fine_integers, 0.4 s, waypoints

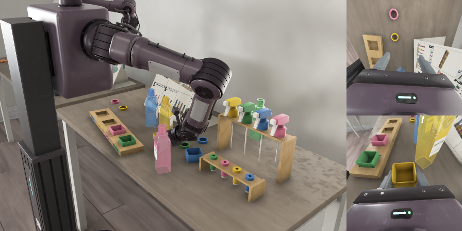R 345 -84 38, 0 87 -50, 100 0 0, 57. L 477 346 237, 0 0 -100, 98 -17 0, 80. Base. Camera -390 -1094 679, 57 72 -40, 79 -62 0
34492,-8381,3789,-15840,-15823,-9129,5743,47724,34557,23666,24043,20187,28,8004,0,0,0

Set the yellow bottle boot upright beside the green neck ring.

34477,-8477,1990,-15866,-15829,-9130,5159,47732,34556,23663,24038,20184,34,8004,-10,6,-3
